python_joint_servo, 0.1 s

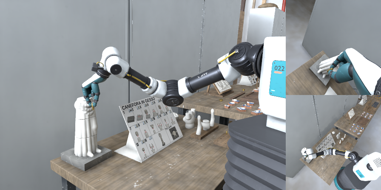R joints 31 51 91 24 -98 43, 471 -586 319, -6 3 -100, 62 -78 -6, 0, tips 15 37 124, 16 55 125, 6 45 63, -10 43 56, -22 41 51. Torso joints 358. Base. Camera 781 361 585, -50 -84 -22, -86 51 1
arm.servo_j([0.542, 0.896, 1.589, 0.424, -1.706, 0.747])
arm.gripper.move(0.000)
arm.move_thumb(0.015, 0.037, 0.124)
arm.move_index(0.016, 0.055, 0.125)
arm.move_middle(0.006, 0.045, 0.063)
arm.move_ring(-0.010, 0.043, 0.056)
arm.move_little(-0.022, 0.041, 0.051)
torso.move(0.358)
base.move(0.000, 0.000, 0.000)

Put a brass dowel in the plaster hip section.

arm.servo_j([0.738, 0.896, 1.388, 0.350, -1.711, 0.658])
arm.move_thumb(0.016, 0.044, 0.121)
arm.move_index(0.017, 0.047, 0.122)
arm.move_little(-0.022, 0.042, 0.051)
